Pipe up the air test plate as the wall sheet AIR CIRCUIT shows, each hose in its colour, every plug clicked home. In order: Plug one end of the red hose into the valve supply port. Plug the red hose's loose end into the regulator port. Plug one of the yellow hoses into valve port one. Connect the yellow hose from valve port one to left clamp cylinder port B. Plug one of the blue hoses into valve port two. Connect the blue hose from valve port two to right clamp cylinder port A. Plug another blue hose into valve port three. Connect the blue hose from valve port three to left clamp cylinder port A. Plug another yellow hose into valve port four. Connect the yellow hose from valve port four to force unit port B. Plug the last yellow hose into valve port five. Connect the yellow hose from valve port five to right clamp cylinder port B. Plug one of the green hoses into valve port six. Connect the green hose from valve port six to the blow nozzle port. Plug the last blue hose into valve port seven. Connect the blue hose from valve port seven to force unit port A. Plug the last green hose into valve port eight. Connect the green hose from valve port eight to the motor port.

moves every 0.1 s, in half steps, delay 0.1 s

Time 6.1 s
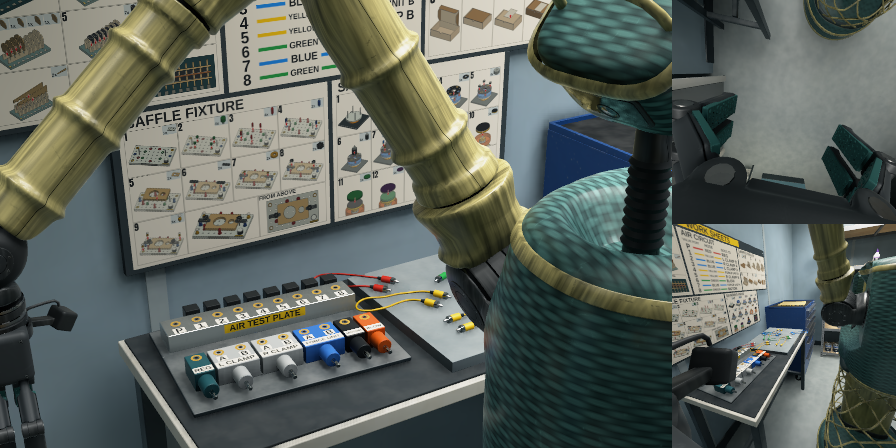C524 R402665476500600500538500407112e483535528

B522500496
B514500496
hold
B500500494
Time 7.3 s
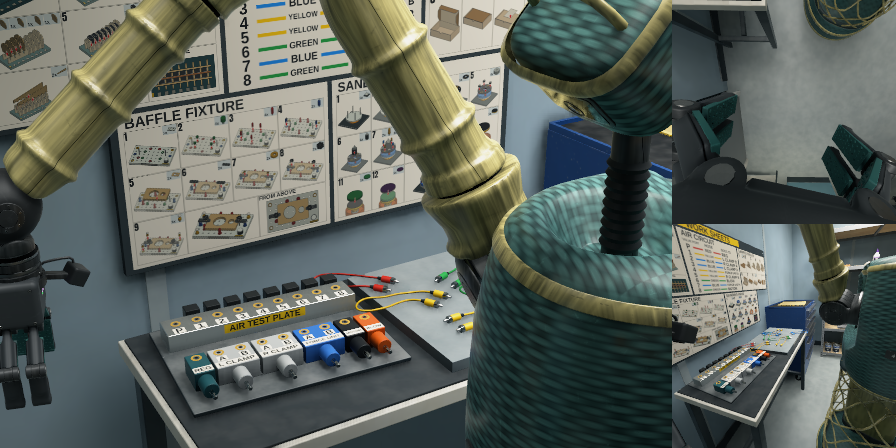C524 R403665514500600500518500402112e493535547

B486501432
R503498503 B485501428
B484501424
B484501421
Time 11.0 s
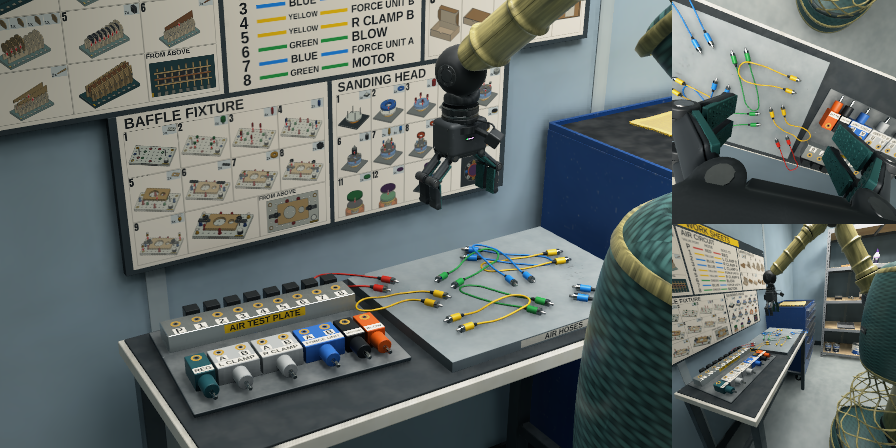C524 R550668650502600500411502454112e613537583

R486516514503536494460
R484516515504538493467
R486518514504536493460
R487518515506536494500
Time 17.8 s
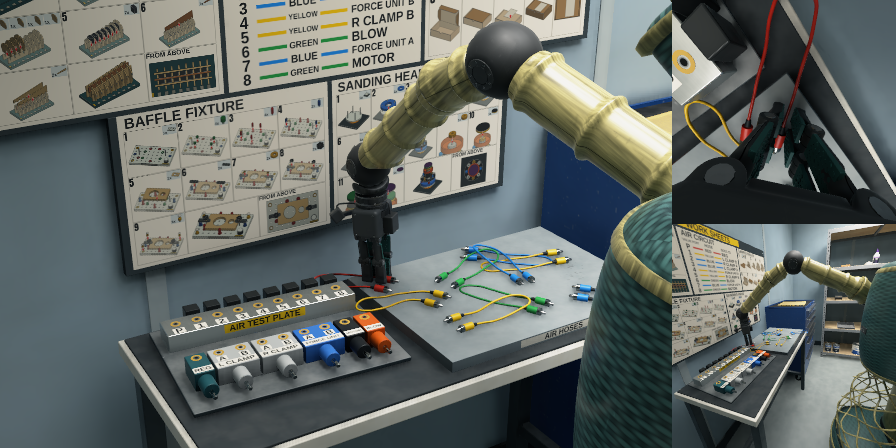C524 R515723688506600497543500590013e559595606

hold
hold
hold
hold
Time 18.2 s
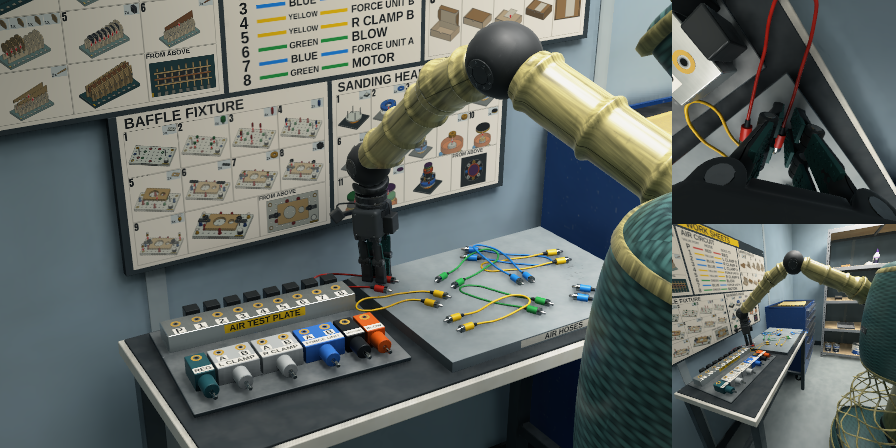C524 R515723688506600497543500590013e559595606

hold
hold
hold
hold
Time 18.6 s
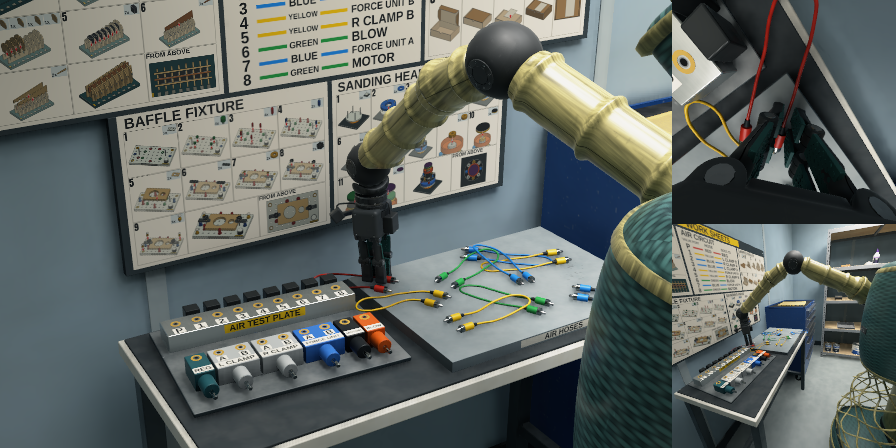C524 R515723688506600497543500590013e559595606

hold
hold
hold
hold
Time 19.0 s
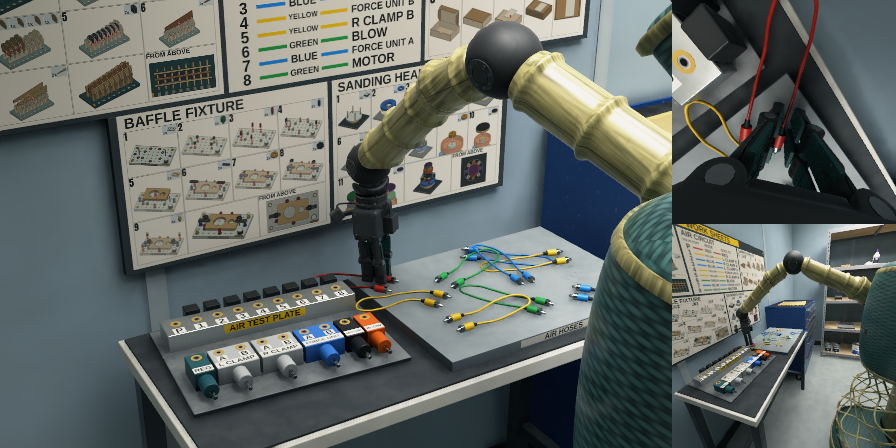C524 R515723688506600497543500590013e559595606

R499502499
R499498499
R500490497500498500500
R504480496501496501500
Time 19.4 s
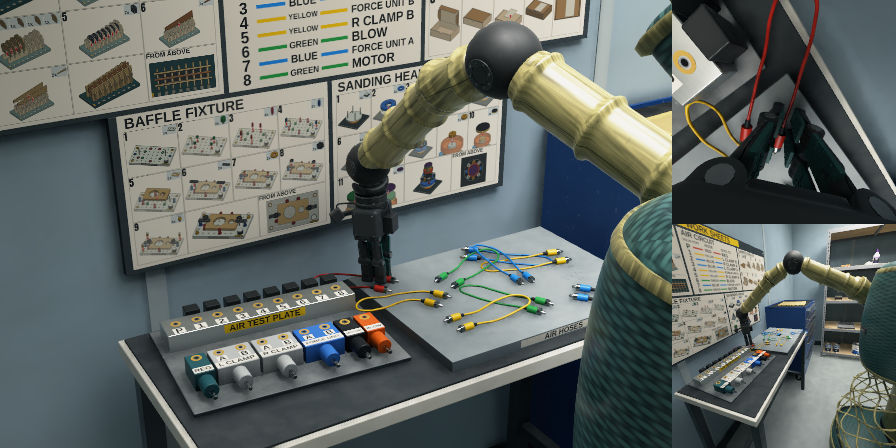C524 R515723688506600497543500590013e560594605

R507468496503494506500
R511462497501492507500
R514456497503490509500
R514450497503486511500
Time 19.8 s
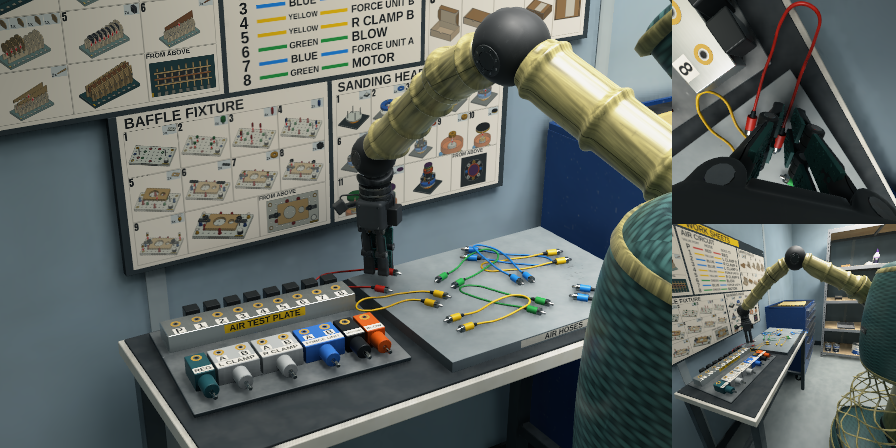C524 R517716687502600499538500593012e564586604

R517438495503484514500
R521432496504482516500e569432503
R524426496504480518500
R526422495502478520500
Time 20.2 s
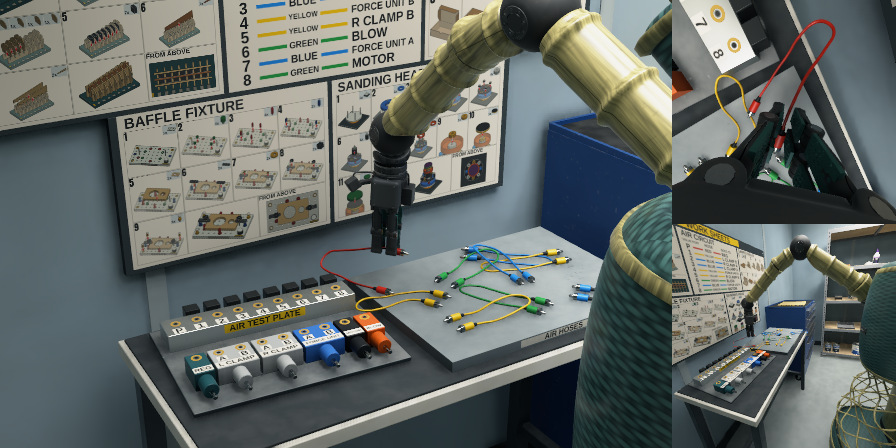C524 R521703687491600502526500597012e578571604

R528418495502476523500
R528420495502476526500
R528418495501476527500
R526418495499478528500
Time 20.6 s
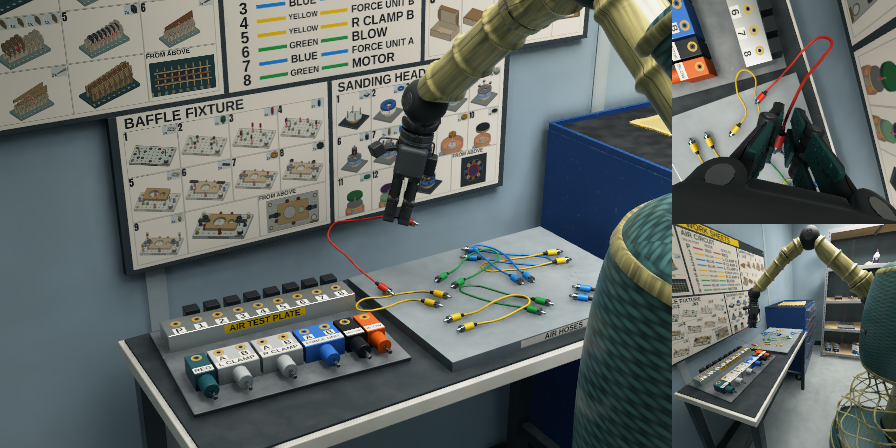C524 R527685686474596501508501600012e603558607

R520418492499478531500e639474530
R516420490499480531500e638488531
R509422489497482531500
R499424484495484532500
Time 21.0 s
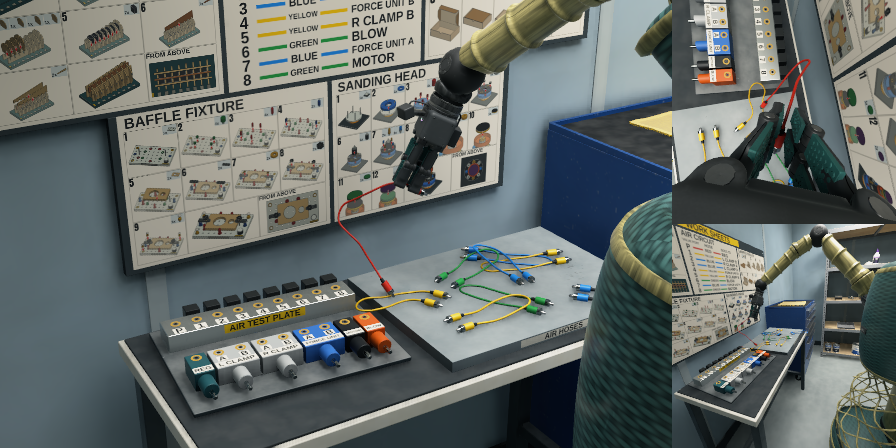C524 R531667684453588496492500600012e631554612

R488428479494484534500
R481432474495486535500
R469440471494488537500
R458448465491488537500
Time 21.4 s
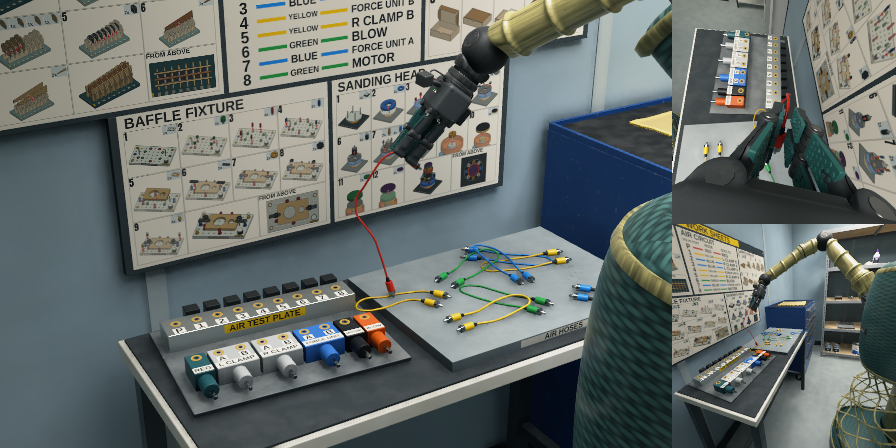C524 R528652679433573487481500598013e651559618

R447456459489488535500
R439462454489488535500
R432466449489490538500
R426476446488490537500e521586560
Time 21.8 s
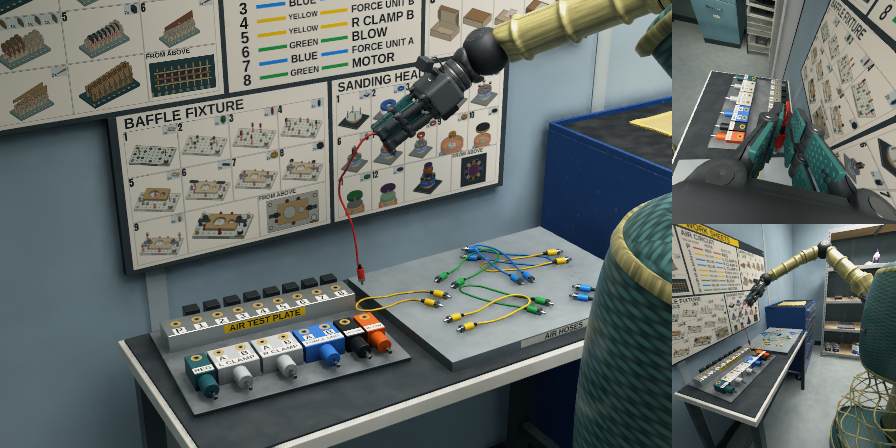C524 R516642669419553476472500596013e660570627

R423486446488490534500
R423492449489490532500
R426500449490492530500
R430504453490492527500
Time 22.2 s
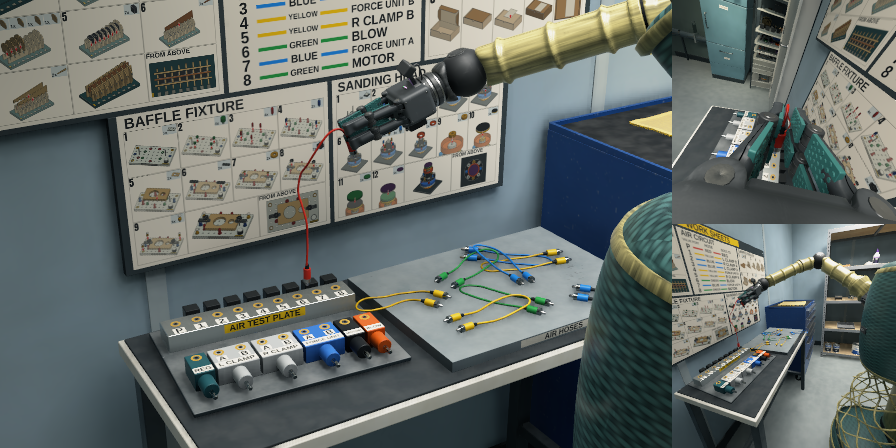C524 R500639658411531466465500594013e658588638

R437508458491494522500
R446510464493494518500
R454510467493496515500
R460510472494496511500
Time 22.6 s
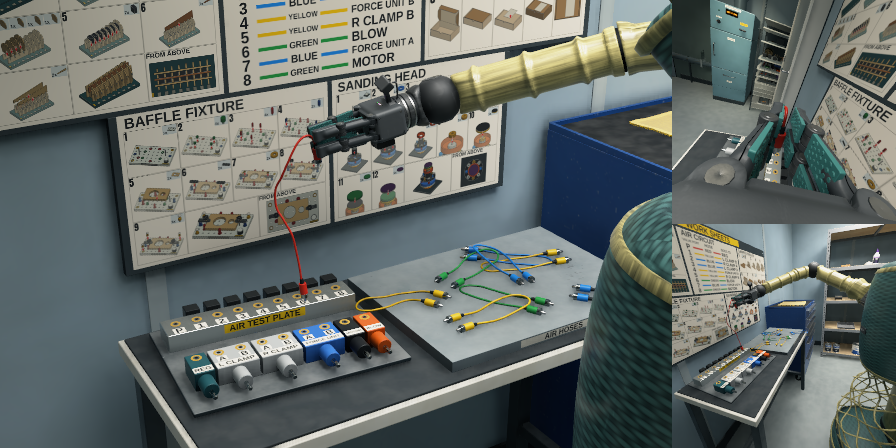C524 R488640650409515461460500592012e651601644

R469510480496498507500
R478508485497498506500
R487506490
R493506496
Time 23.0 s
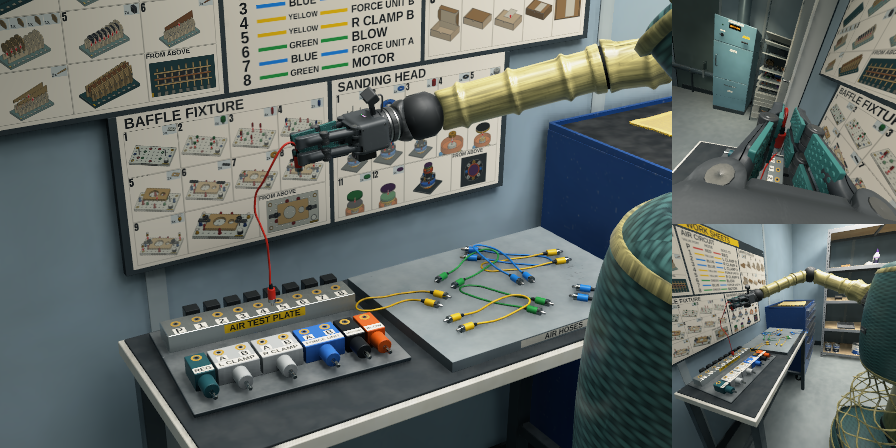C524 R482642646409509459458500591012e647606646

hold
hold
hold
hold
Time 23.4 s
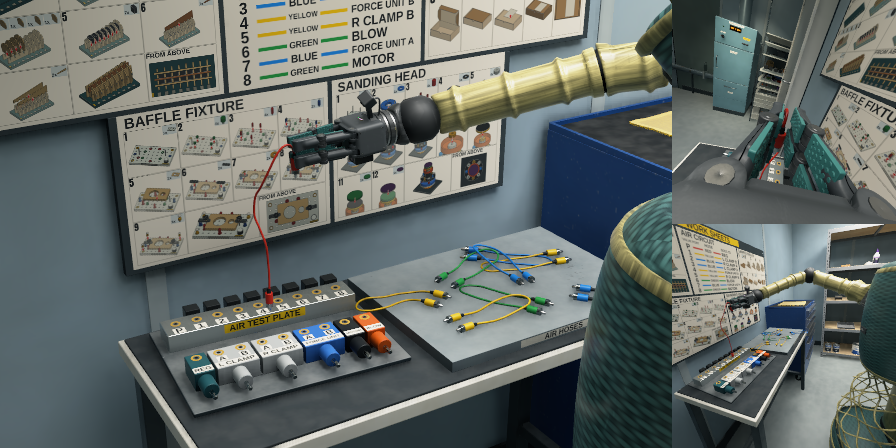C524 R481642646409509459458500591012e647606647

R499500499
hold
hold
hold
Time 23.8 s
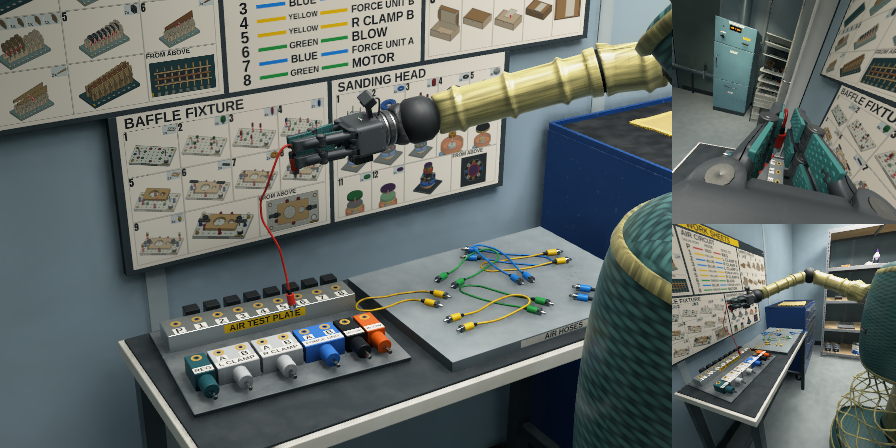C524 R481642645409509459458500591012e647606647

hold
hold
hold
hold
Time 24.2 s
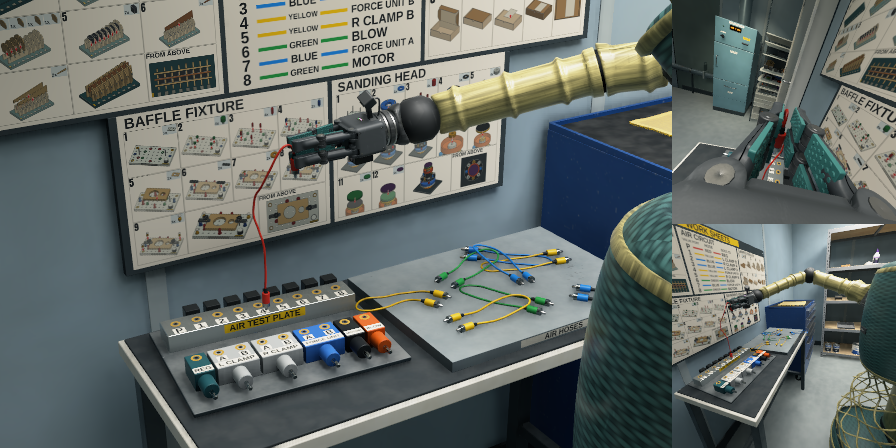C524 R481642645409509459458500591012e647606647

hold
hold
hold
hold
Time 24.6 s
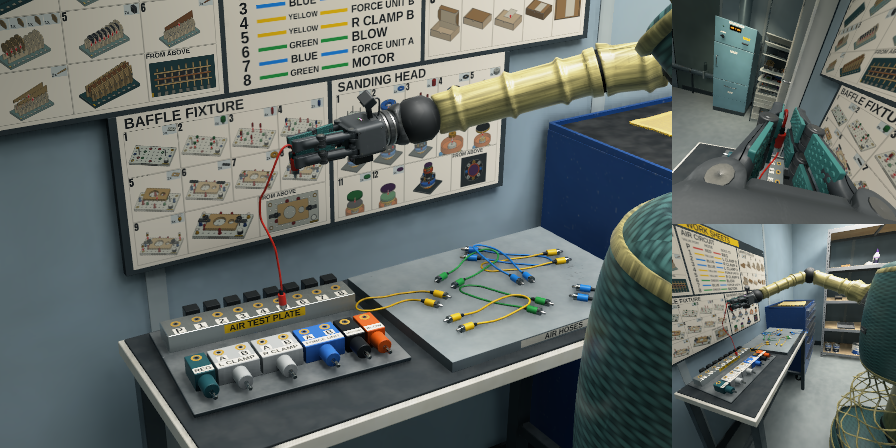C524 R481642645409509459458500591012e647606647

hold
hold
hold
hold
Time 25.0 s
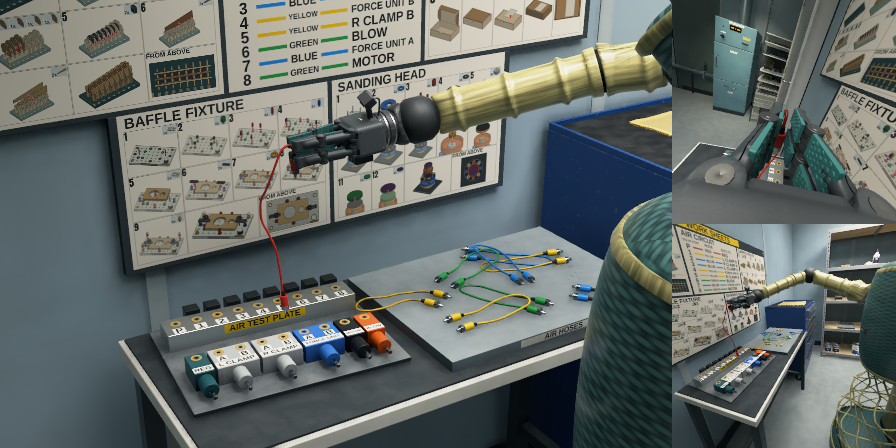C524 R481642645409509459458500591012e647606647

hold
hold
hold
hold
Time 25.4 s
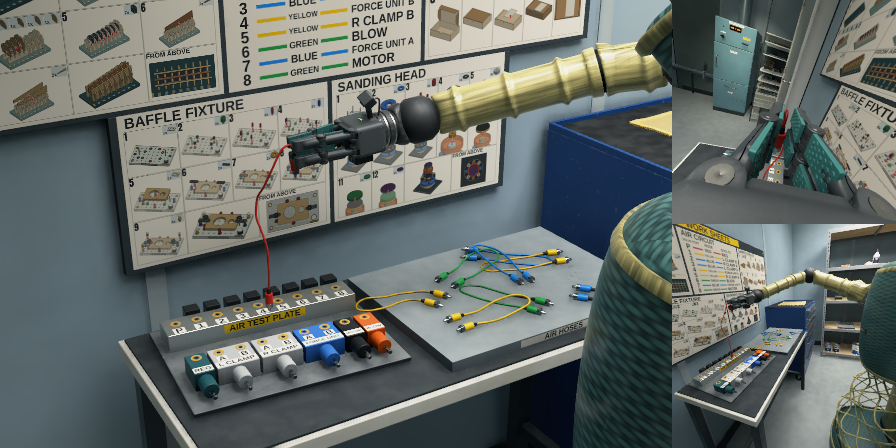C524 R481642645409509459458500591012e647606647

R504506499
R509514497
R509528497
R504540496
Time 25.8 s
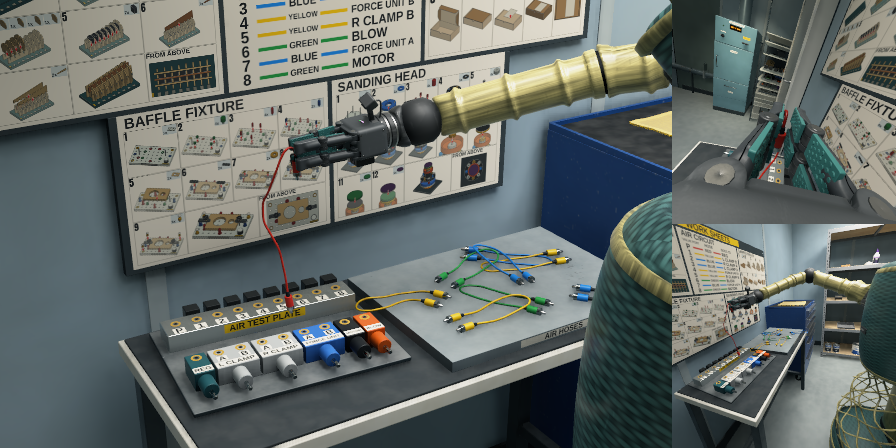C524 R482644645409509459459500591012e648608647

R495552491
R483558488
R466558482
R451554478
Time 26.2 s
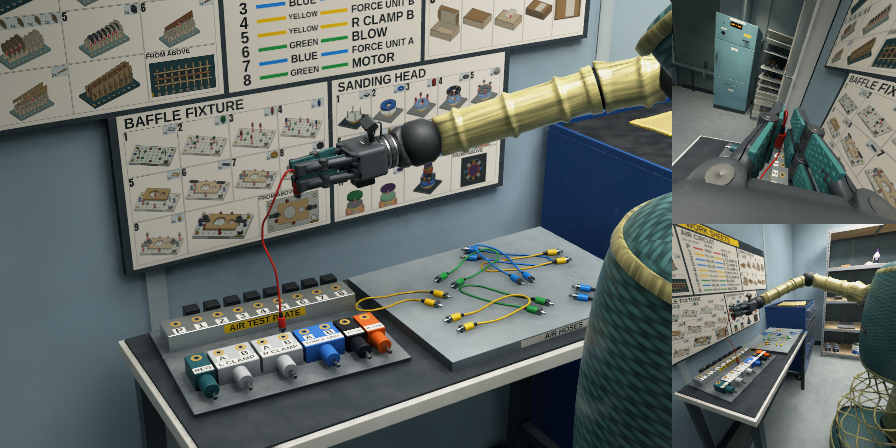C524 R480656644409509459458500591013e644616649

R437548469
R426542463
R420542460e425550503
R416540459
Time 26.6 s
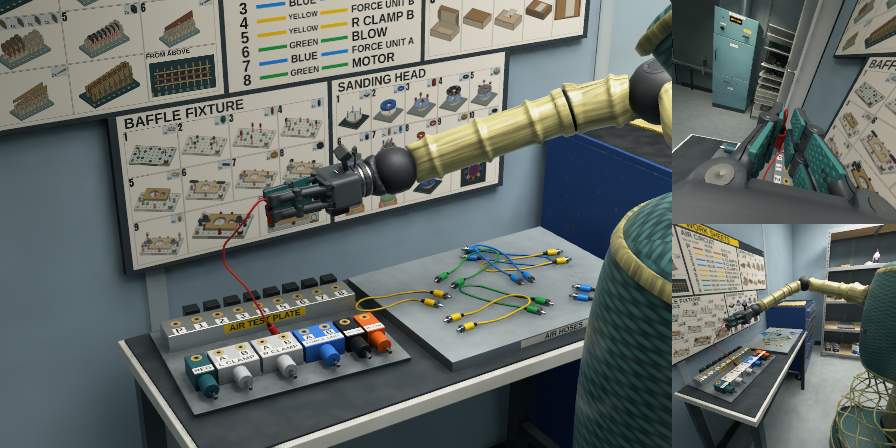C524 R466666637410509458458500591013e629625650

R414542460
R414544460
R414546463
R416548470
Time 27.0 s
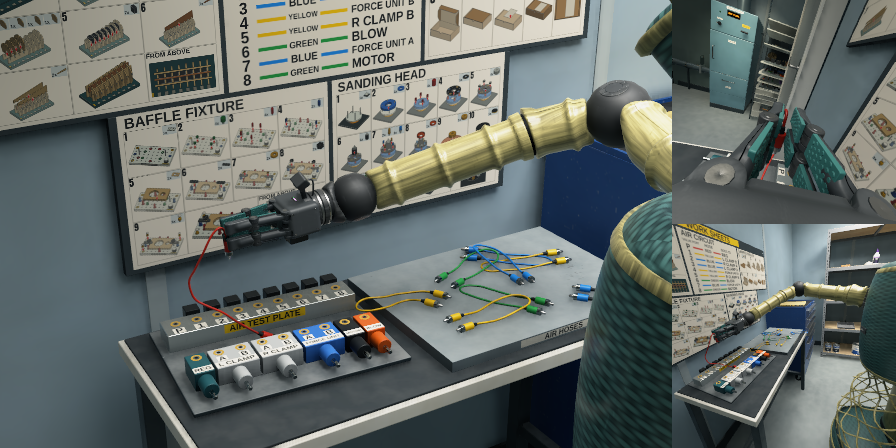C524 R447676628410509458458500591012e610634648

R422554486
R434558500
R447562517
R458564532
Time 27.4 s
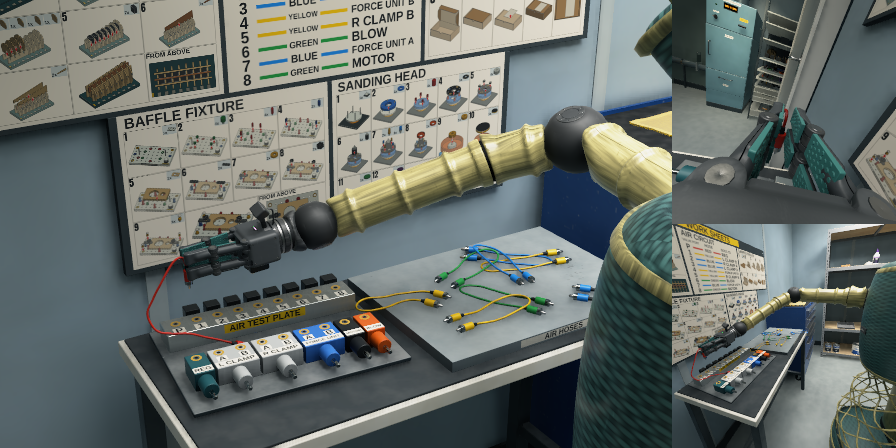C524 R431688626410509458458500591012e595644643

R472562540
R482554542
R492542535
R498530524
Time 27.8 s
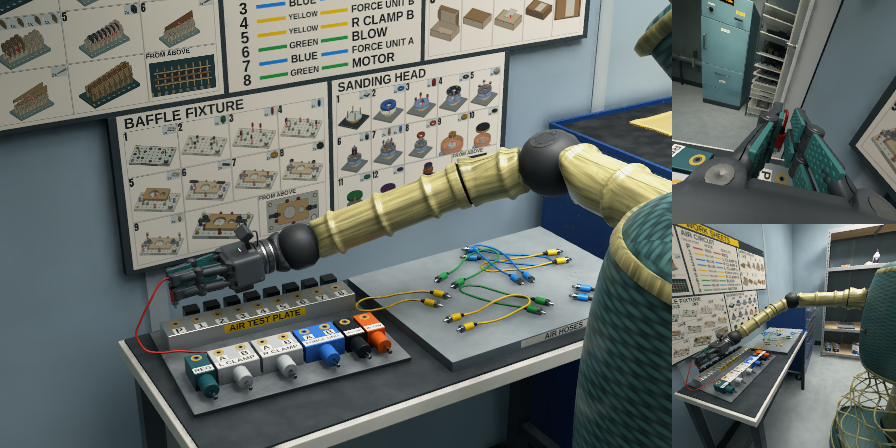C524 R425701634410509458458500591012e587651639

R501518513
R501510507
hold
hold
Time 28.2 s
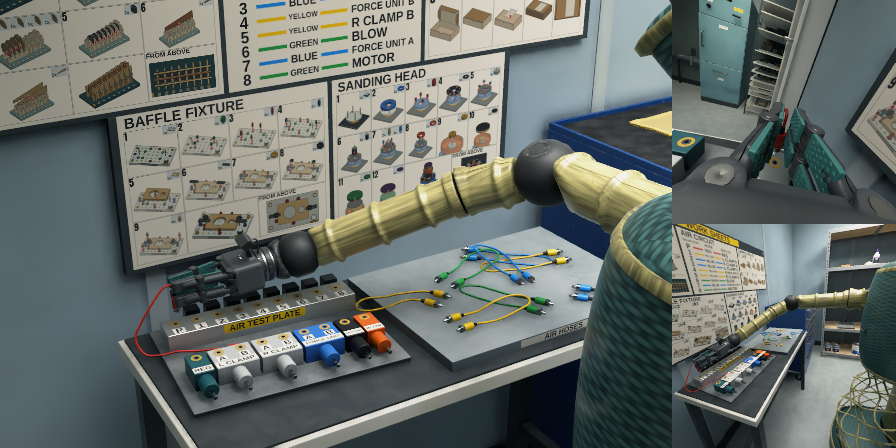C524 R425704637409509459458500591012e586653639

hold
hold
hold
R501498501
hold
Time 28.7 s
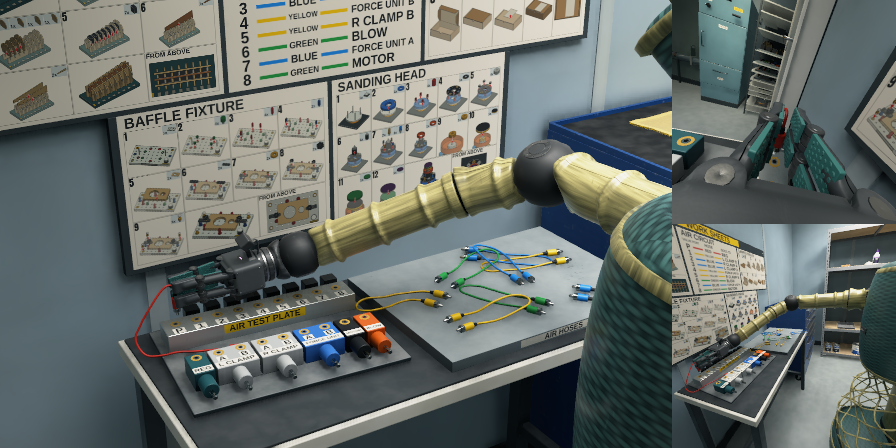C524 R426704637409509459458500591012e587653639

hold
hold
R493510501
R489518503
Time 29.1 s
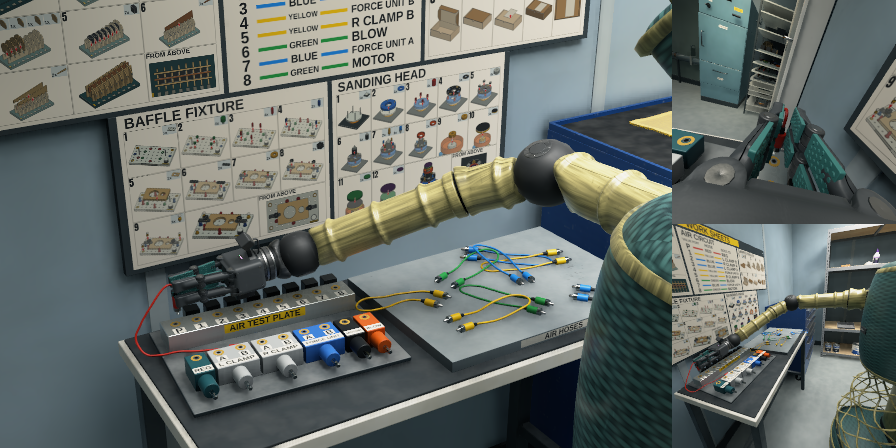C524 R425705638409509459458500591012e586654639

R490520501
R496516499
R501514499
R501512499
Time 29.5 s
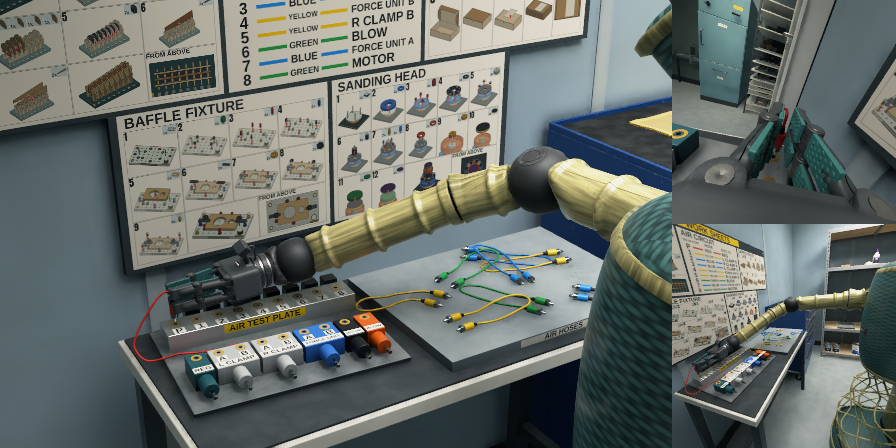C524 R424709638409509459458500591012e584656638

R501512501
R504514501
R507516502
R504520501
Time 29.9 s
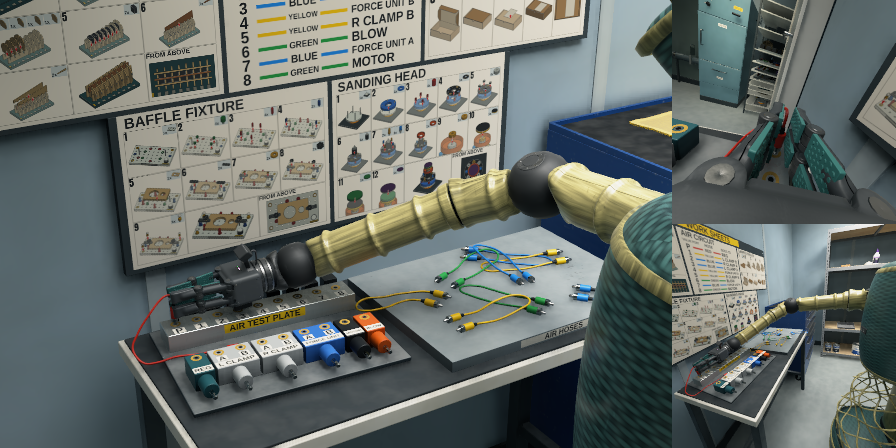C524 R424710638409507459459499591013e584659638

R503524500502500493500
R503526500503500489500
R503524500
R503516500502500493500
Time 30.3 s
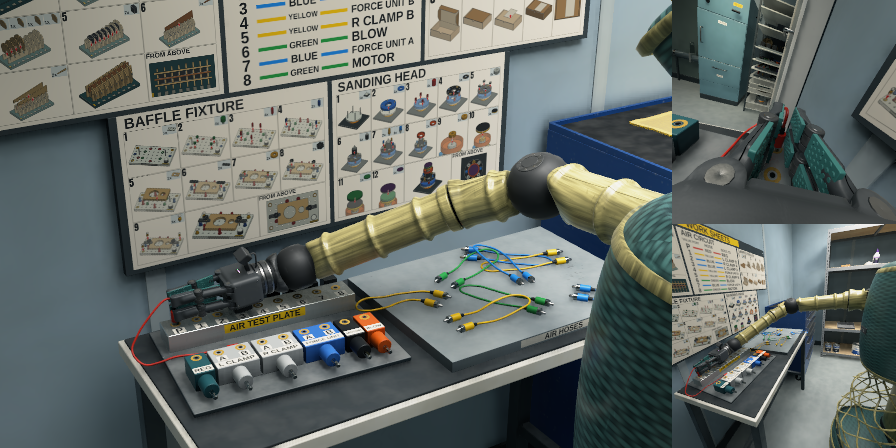C524 R424712638409510459459500591013e583658637

R501508499
R500498500
R500496500
R501494499
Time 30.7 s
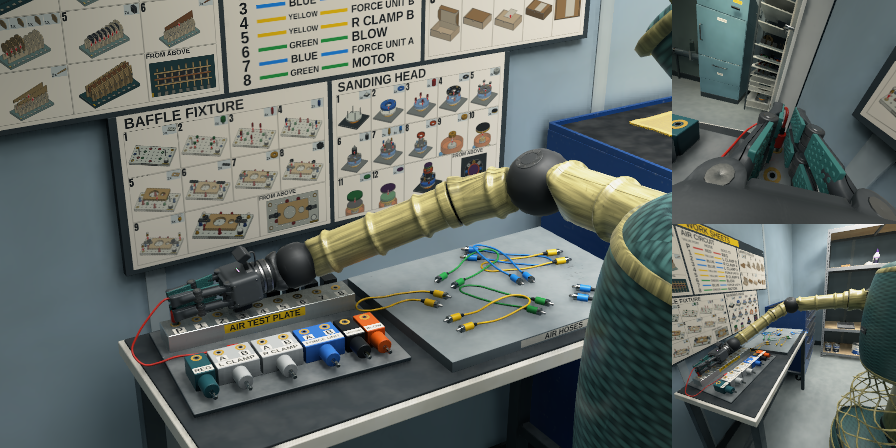C524 R424712638410512459459500591012e583656637

hold
R503494500
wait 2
R503498500
R503500500500500500512
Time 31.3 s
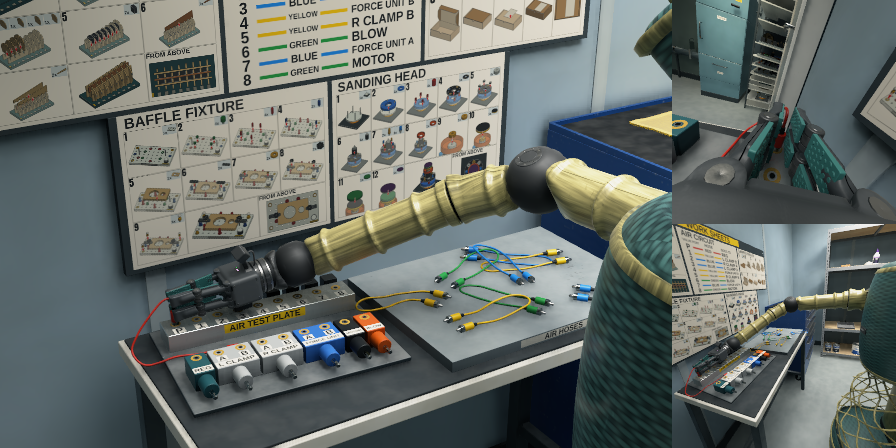C524 R424712638410512459459500591012e583656637

R503502500
hold
hold
hold
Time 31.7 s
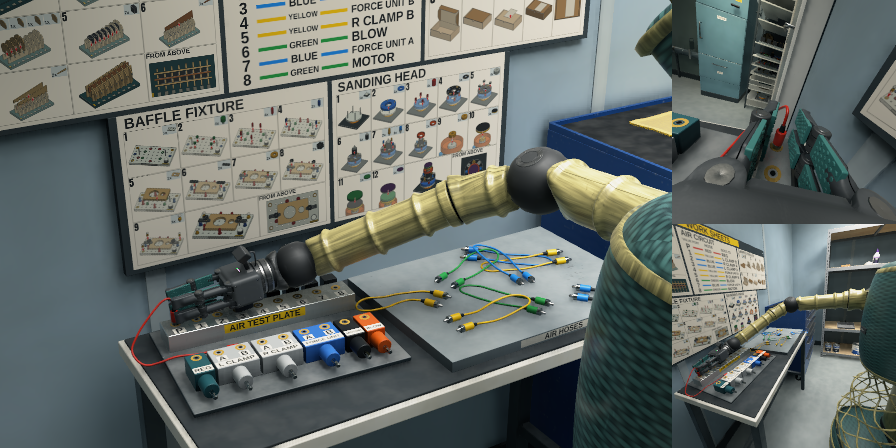C524 R424712638410512459459500591025e583656637

R504498501
R513496504
R528490512
R542484518
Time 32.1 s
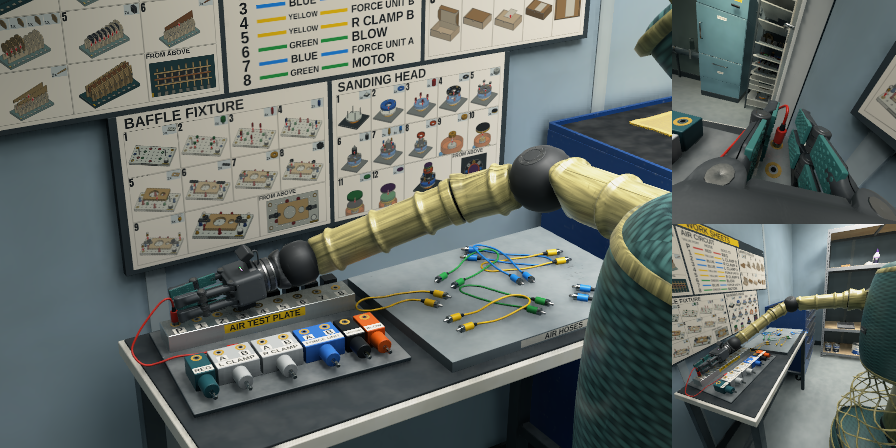C524 R427711639410512459459500591025e586655639

R553474524
R556464524501498499500
R549460519504498493500
R539462509506500489500
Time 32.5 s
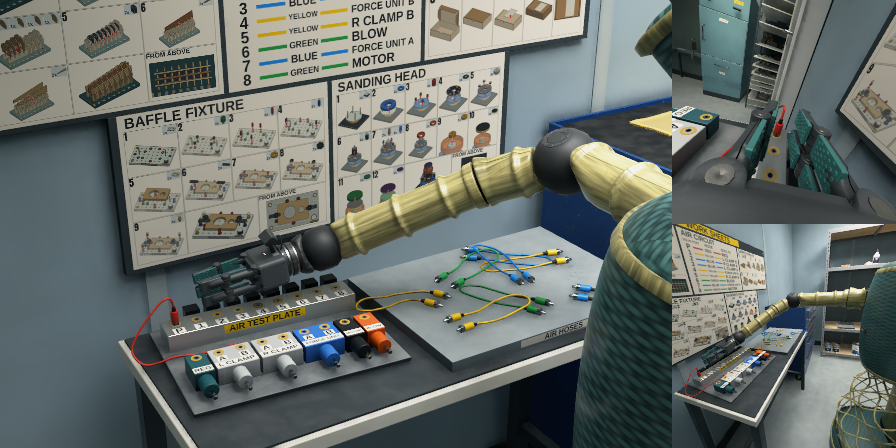C524 R439704644410515459459500591025e597646644

R524466499507500482500
R513478490509498478500e497420491
R503488492507498485500e499462496
Re514514506
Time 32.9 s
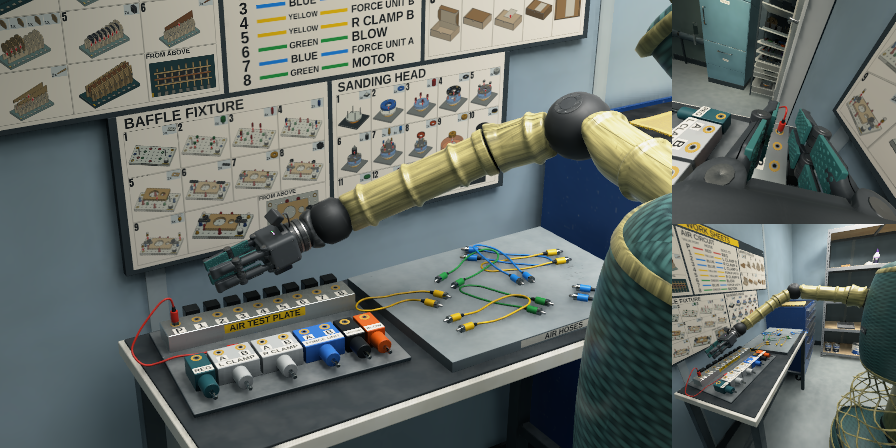C524 R442699643413528460459500591025e600633644

Re518536510
Re521544510
Re522542509
Re518542507
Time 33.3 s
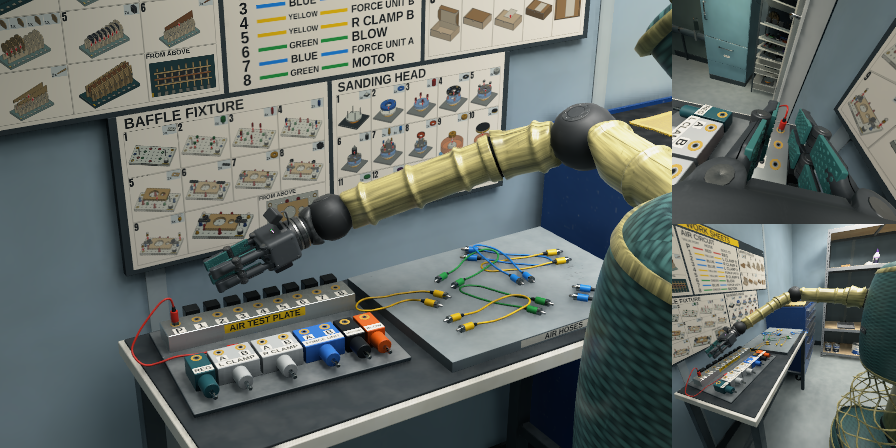C524 R442699643413529460459500591025e604642646

R500498500
hold
hold
hold
